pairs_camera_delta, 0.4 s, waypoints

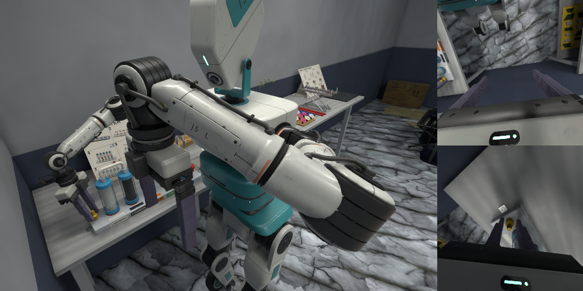R -498 272 907, 24 85 47, -3 -48 88, 34. L -96 140 438, 2 88 48, 66 34 -66, 128. Base. Camera 1516, -2 -88 -48

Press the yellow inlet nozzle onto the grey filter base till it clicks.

R: position x=-1 y=-7 z=-4 rotation rx=+0.0 ry=-0.1 rz=+0.1 | L: position x=+0 y=+0 z=+0 | base forward=+0 left=+0 turn_left=+0.0
